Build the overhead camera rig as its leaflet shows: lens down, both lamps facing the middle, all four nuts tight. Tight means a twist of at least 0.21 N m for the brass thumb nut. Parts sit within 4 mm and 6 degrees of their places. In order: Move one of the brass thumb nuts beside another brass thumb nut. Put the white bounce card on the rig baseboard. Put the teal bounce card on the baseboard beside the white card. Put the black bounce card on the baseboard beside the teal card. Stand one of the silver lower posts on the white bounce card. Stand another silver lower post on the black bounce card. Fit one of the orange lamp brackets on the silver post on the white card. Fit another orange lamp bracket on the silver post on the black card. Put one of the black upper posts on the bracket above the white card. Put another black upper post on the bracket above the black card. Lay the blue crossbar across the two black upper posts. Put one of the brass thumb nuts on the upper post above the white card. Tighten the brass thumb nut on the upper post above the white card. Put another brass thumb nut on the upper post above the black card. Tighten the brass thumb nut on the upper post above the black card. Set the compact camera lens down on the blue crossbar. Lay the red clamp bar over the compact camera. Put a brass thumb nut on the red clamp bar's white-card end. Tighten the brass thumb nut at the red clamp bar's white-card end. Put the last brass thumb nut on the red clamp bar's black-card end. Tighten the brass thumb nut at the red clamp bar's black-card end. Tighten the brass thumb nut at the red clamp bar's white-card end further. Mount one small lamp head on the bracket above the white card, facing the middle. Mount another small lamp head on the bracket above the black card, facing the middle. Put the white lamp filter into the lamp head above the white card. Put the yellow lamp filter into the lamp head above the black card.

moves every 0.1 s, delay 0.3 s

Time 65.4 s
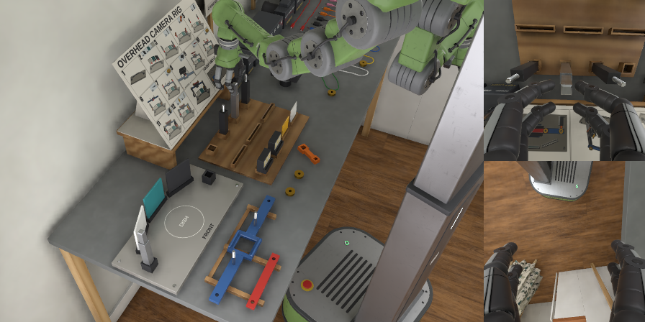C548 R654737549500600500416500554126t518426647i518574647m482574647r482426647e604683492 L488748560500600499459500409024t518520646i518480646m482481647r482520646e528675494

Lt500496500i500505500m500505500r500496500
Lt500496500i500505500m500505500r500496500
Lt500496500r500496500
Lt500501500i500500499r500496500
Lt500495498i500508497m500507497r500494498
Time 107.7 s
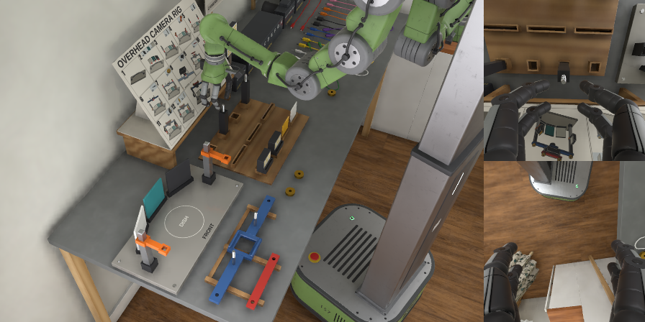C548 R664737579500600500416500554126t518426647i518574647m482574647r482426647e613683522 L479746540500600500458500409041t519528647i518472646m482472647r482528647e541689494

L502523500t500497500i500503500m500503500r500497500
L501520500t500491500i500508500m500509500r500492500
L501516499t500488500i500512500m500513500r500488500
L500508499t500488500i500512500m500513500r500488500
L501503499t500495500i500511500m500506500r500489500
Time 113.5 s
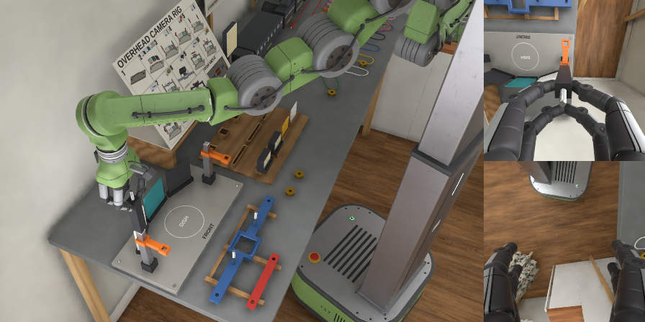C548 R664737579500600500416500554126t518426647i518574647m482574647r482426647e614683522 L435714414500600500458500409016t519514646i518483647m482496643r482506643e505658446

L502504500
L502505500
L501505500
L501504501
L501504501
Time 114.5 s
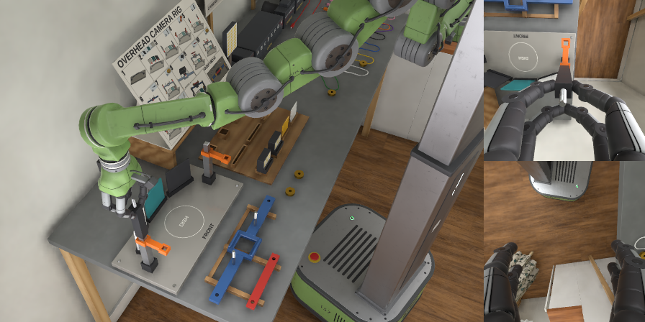C548 R664737579500600500416500554126t518426647i518574647m482574647r482426647e614683522 L435721414500600501458501409016t519514646i518483647m482496643r482506643e505659445

L501504500
L501502500
hold
Lt500476488
L502500500
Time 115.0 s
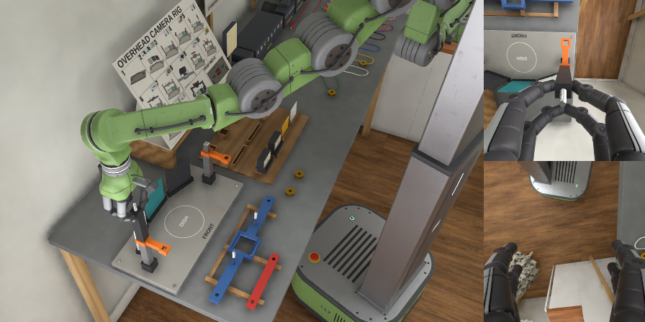C548 R664737579500600500416500554126t518426647i518574647m482574647r482426647e614683522 L435724414500600501458501409016t519514646i518483647m482496643r482506643e505660445

hold
Lt500488495i500520492m500513493r500487494
L501499501t500499500i500501500m500501500r500499500
Lt500501500i500499500m500499500r500501500
Lt500501500i500499500m500499500r500501500
Lt500502499i500499499m500499499r500501499
Lt500502500i500498500m500498500r500502500
L502495500t500509500i500492500m500487502r500511502
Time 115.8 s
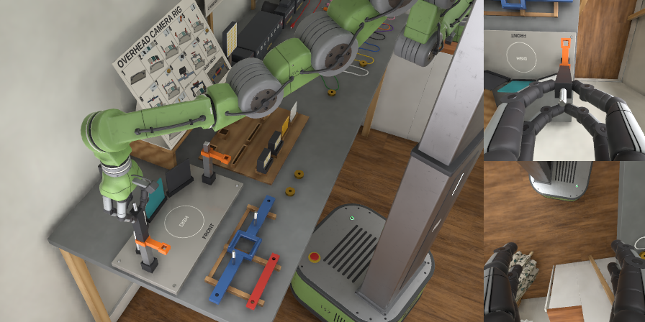C548 R664737579500600500416500554126t518426647i518574647m482574647r482426647e614683522 L435724414500600501458501409020t519516647i518480647m482494644r482508644e505660445

L502487500t500511500i500490500m500482503r500517503
L502480500t500508500i500493500m500483502r500516502
L503475500i500498500r500510501
L505467505m500495500r500505501
L507456514
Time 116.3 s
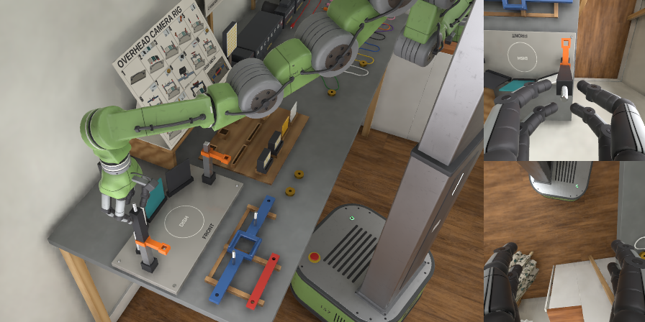C548 R664737579500600500416500554126t518426647i518574647m482574647r482426647e614683522 L435720414500600501458500409040t519527647i518472647m482478646r482522646e505659445

L512457530
L519468546m500499500r500501500
L523484557e522505530
L524496562e527501532
L525506562e528504531
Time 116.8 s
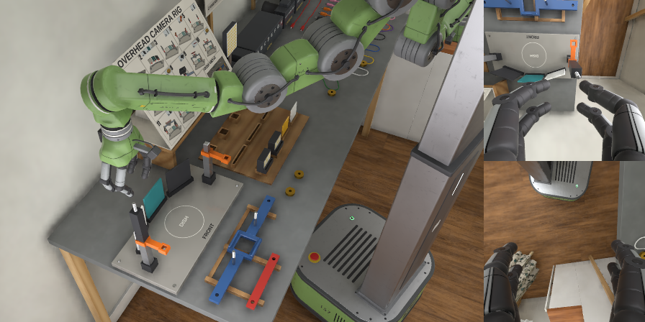C548 R664737579500600500416500554126t518426647i518574647m482574647r482426647e614683522 L439702425499600500458500409040t519528647i518472647m482473646r482527647e509660452

L525513560e528510528
L524516558e527512526
L523518559e524515524
L523518559e523516522
L524518559
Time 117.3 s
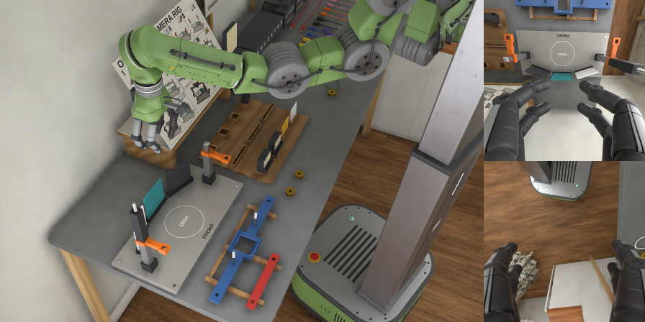C548 R664737579500600500416500554126t518426647i518574647m482574647r482426647e614683522 L450703454499600500458500409040t519528647i518472647m482472646r482528647e521663465

L525517559
L526517559
L525517560500500500500
L523518559
L523518559
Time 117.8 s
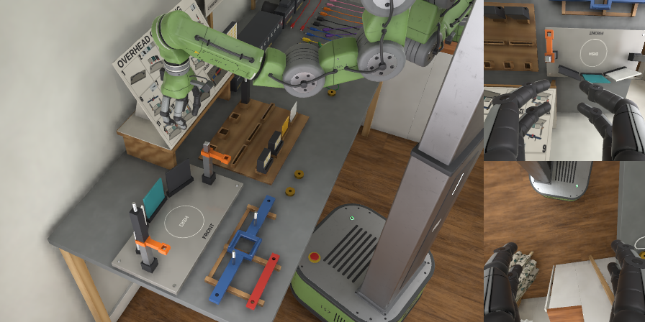C548 R664737579500600500416500554126t518426647i518574647m482574647r482426647e613683522 L461713485499600500458500409040t519528647i518472647m482472646r482528647e534671476

L524517558
L525517557
L526517557
L525517558
L524516559
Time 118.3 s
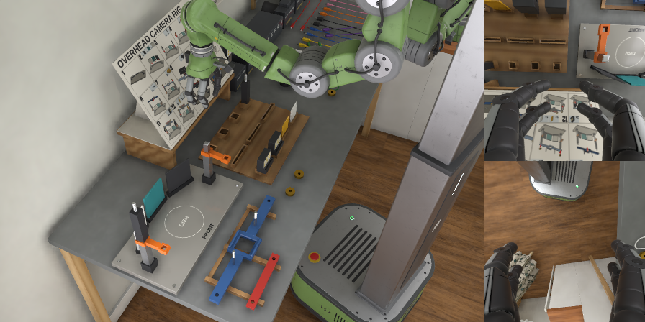C548 R664737579500600500416500554126t518426647i518574647m482574647r482426647e613683522 L474723518499600499458499409040t519528647i518472647m482472646r482528647e542680487

L523516561
L522516561
L522516560
L523517559
L523519556
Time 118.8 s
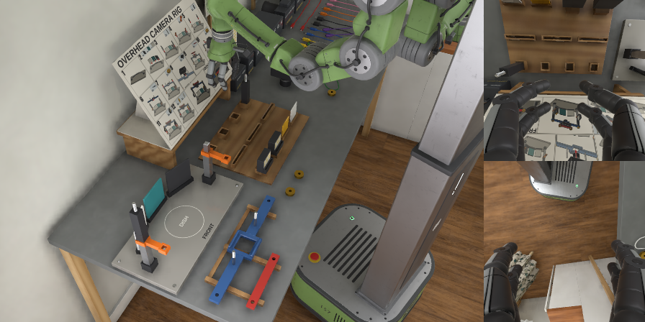C548 R664737579500600500416500554126t518426647i518574647m482574647r482426647e613683522 L485731547500600499458499409040t519528647i518472647m482472646r482528647e542683496

L521521551
L515521539
L509519522
L504513508
L501506500
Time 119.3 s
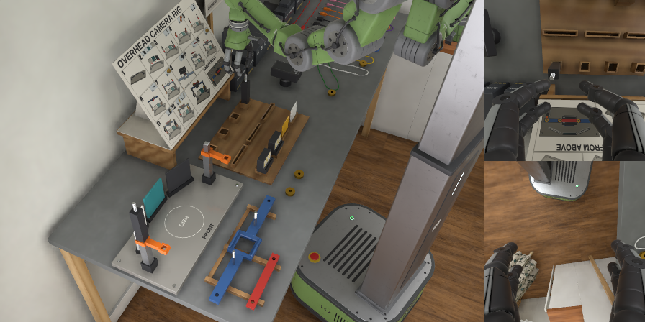C548 R664737579500600500416500554126t518426647i518574647m482574647r482426647e613683522 L496742575500600499458499409040t519528647i518472647m482472646r482528647e541681512

hold
hold
hold
hold
hold
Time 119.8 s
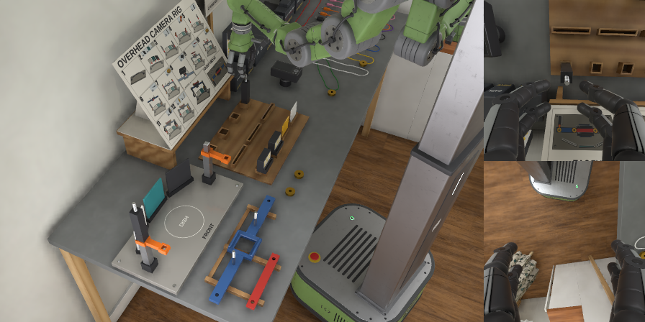C548 R664737579500600500416500554126t518426647i518574647m482574647r482426647e613683522 L497746579500600500458500409040t519528647i518472647m482472646r482528647e541680515

L499500499
hold
hold
hold
L500507499
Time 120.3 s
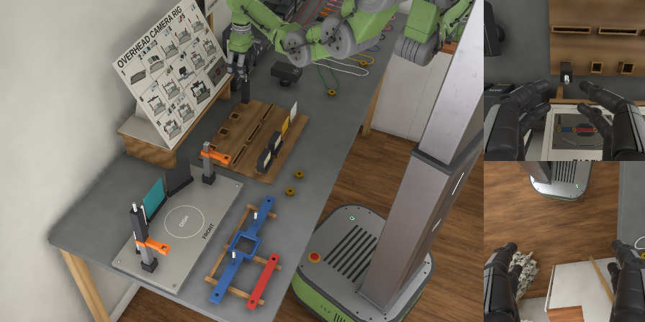C548 R664737579500600500416500554126t518426647i518574647m482574647r482426647e613683522 L497747579500600500458500409040t519528647i518472647m482472646r482528647e540680515

L500516499500501500500
L500522499
L500524499t500497500i500503500m500502500r500497500
L500521498t500491500i500509500m500508500r500492500
L501516498t500488500i500513500m500511500r500488500
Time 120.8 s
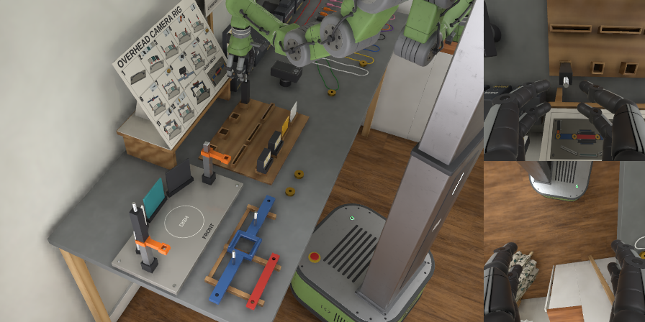C548 R664737579500600500416500554126t518426647i518574647m482574647r482426647e613683522 L497752579500600500457499410040t519528647i518472647m482472646r482528647e540680516

L501508498t500488500i500513500m500511500r500488500
L501502499t500495500i500506500m500511501r500489500
Lt500500499i500500499m500504500r500495500
Lm500505500r500496500
Lt500488496i500517494m500511495r500488495
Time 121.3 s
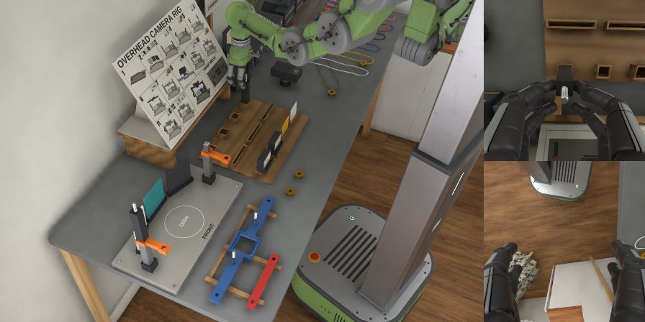C548 R664737579500600500416500554126t518426647i518574647m482574647r482426647e613683522 L497759579500600500457500409019t519517648i518482648m482485647r482514647e539680516

Lt500479492i500530487m500523488r500476487
Lt500473487i500538479m500529481r500470480
Lm500525484r500475484
hold
Lt500474487
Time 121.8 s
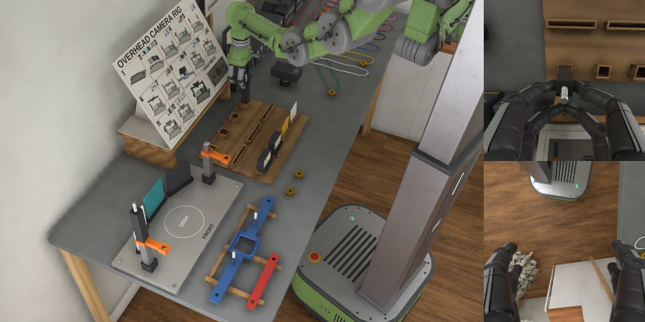C548 R664737579500600500416500554126t518426647i518574647m482574647r482426647e613683522 L497759579500600500457500410016t519515646i518484647m482494643r482504643e539680516

L500498499
L501491499
L501483499
L501477499
L499474497
L496472484
L492471469
L488473455
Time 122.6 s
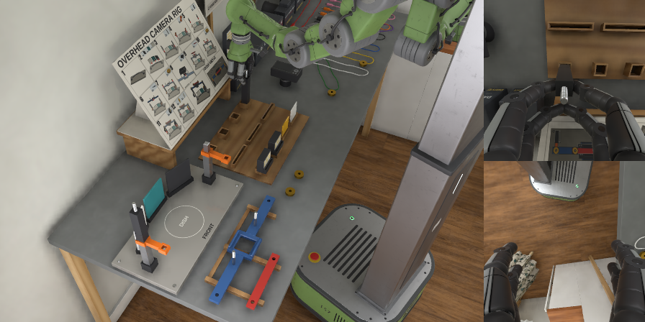C548 R664737579500600500416500554126t518426647i518574647m482574647r482426647e613683522 L497754579499600500457500410016t519515646i518484647m482494643r482504643e540681515

L484474448
L482475443
L482474442
L482475442
L483475442
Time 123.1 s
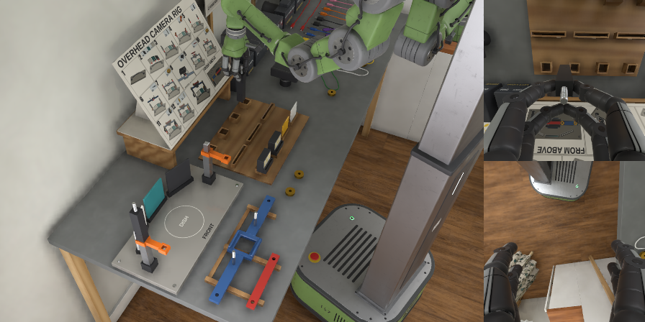C548 R664737579500600500416500554126t518426647i518574647m482574647r482426647e613683522 L492740562499600501457500410016t519515646i518484647m482494643r482504643e543685503

L484476442
L484476442
L483476441
L483476441e499480484
L482475443e497474485
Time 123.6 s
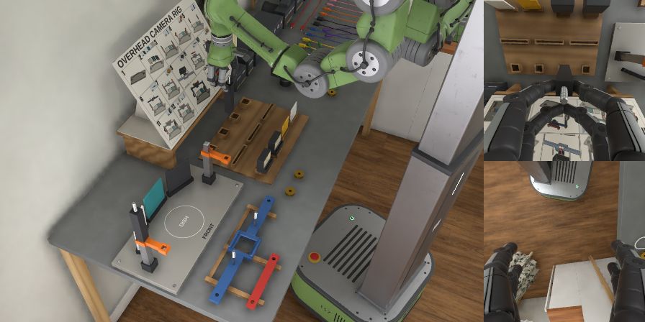C548 R664737579500600500416500554126t518426647i518574647m482574647r482426647e613683522 L483727532499600501457501410016t519515646i518484647m482494643r482504643e545684490

L481476444e495473487
L482480448e492479488
L485487456
L490499471
L495508486
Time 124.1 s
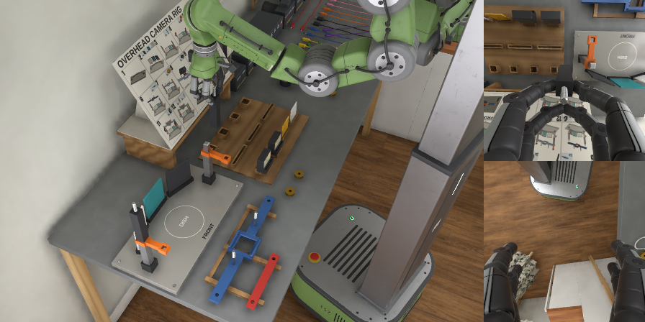C548 R664737579500600500416500554126t518426647i518574647m482574647r482426647e613683522 L473713500499600501457501410016t519515646i518484647m482494643r482504643e543672480

L499507495
hold
hold
hold
hold
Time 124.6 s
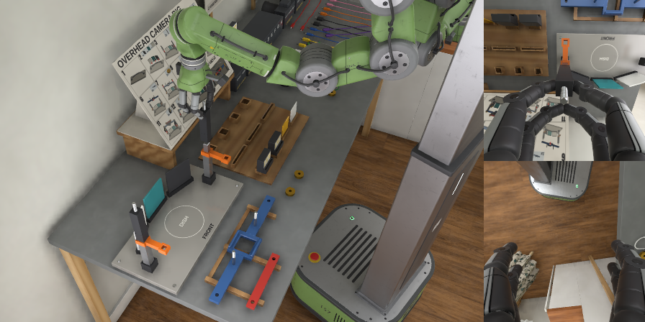C548 R664737579500600500416500554126t518426647i518574647m482574647r482426647e613683522 L469714489500600500457500410016t519515646i518484647m482494643r482504643e542672478

hold
hold
L502499500
hold
hold
L501499500
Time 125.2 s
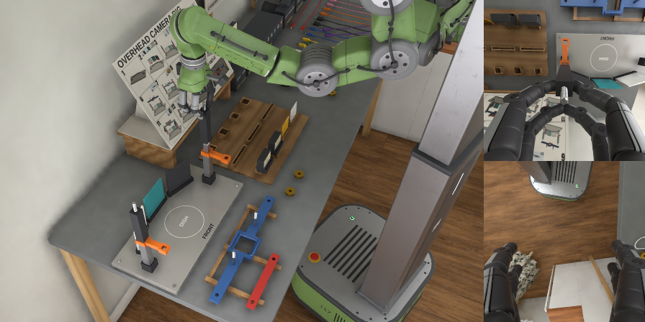C548 R664737579500600500416500554126t518426647i518574647m482574647r482426647e613683522 L469714489500600500457500410016t519515646i518484647m482494643r482504643e542672478

L501500500
L501502500
L501503499
L501504499
L501504499
L501504500
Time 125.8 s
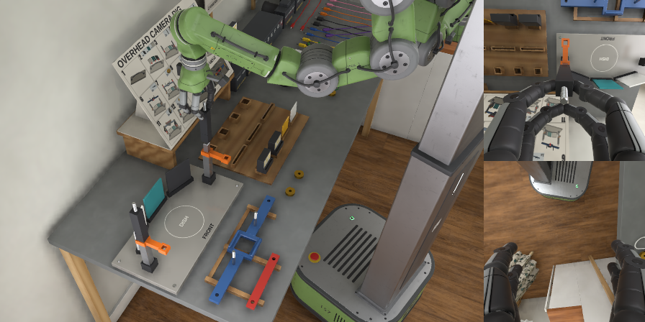C548 R664737579500600500416500554126t518426647i518574647m482574647r482426647e613683522 L469714489500600500457500409016t519515646i518484647m482494643r482504643e542673478

L501504500
L501505500
L501505500
L501505500
L502505500
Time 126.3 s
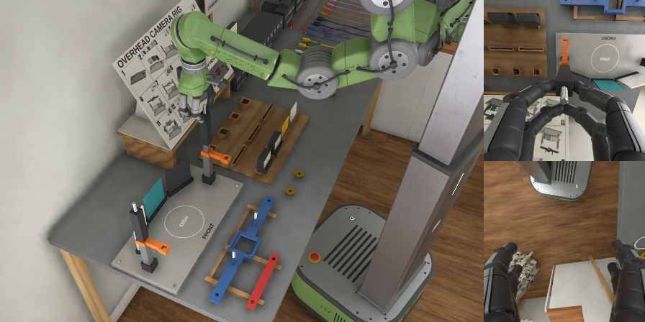C548 R664737579500600500416500554126t518426647i518574647m482574647r482426647e613683522 L469717489500600500457500410016t519515646i518484647m482494643r482504643e542674478

L502505500
L501504500
L501505500
L501505500
L501504500
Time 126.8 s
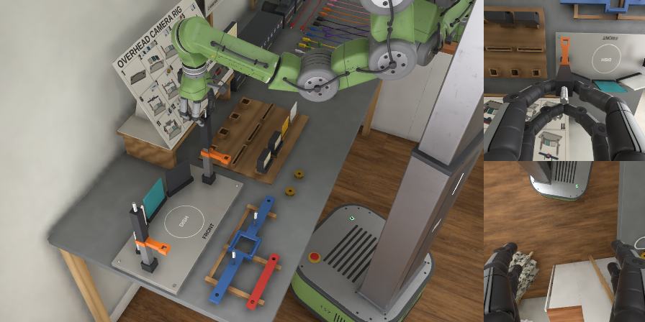C548 R664737579500600500416500554126t518426647i518574647m482574647r482426647e613683522 L469720489500600500457500410016t519515646i518484647m482494643r482504643e543676478

L501504500
L501505500
L501504499
L501502499
hold
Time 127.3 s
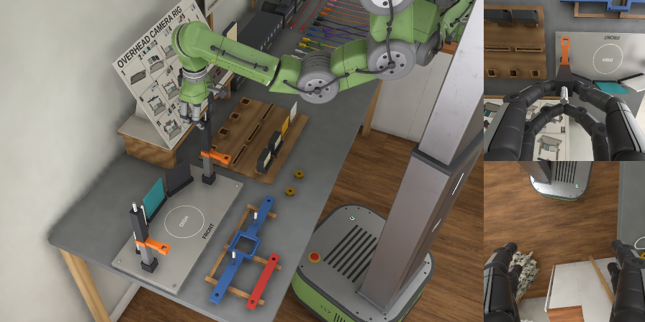C548 R664737579500600500416500554126t518426647i518574647m482574647r482426647e613683522 L469723490500600500457500409016t519515646i518484647m482494643r482504643e543678478

L502500500
hold
Lt500480491i500529486m500519489r500481489
Lt500493498i500511497m500507497r500493497
L501499500t500501500i500499500m500499500r500501500
Lt500501500i500499500m500499500r500501500
Lt500501500i500499500m500499500r500501500
Lt500502500i500498500m500498500r500502500
L501498500t500505499i500495499m500493500r500507500
L501492500t500511499i500490499m500485502r500517502
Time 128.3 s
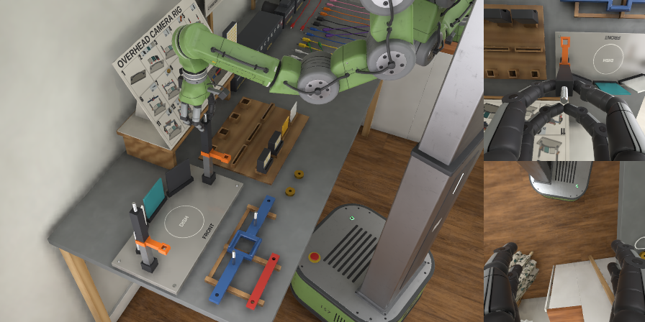C548 R664737579500600500416500554126t518426647i518574647m482574647r482426647e613683522 L469724489500600500457500410020t519518647i518481647m482492644r482507644e543678478

L501485500500499500500i500492499m500484502r500518502
L501479500500498500500t500505500i500495500m500487502r500514502
L501475497500496500500i500499500m500493501r500507501
L503470485500489500500t500505500i500494500m500491501r500509501
L506469472500482500500t500510500i500489500m500488500r500513500e504478492
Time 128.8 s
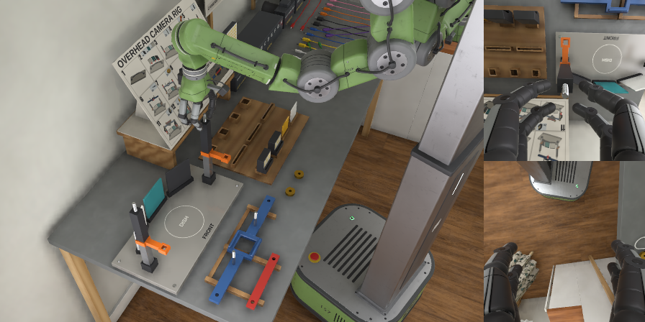C548 R664737579500600500416500554126t518426647i518574647m482574647r482426647e613683522 L469720489500600500458500409040t519528646i518473646m482478646r482522645e543677478

L509482457500477500500t500515500i500484500m500484500r500517500e510481489
L511500447500474499500t500517500i500482500m500482500r500518500e511495487
L511521446500472499500t500514500i500485500m500485500r500515500e510511488
L510534450499472500500i500491500
L512544456499472500500
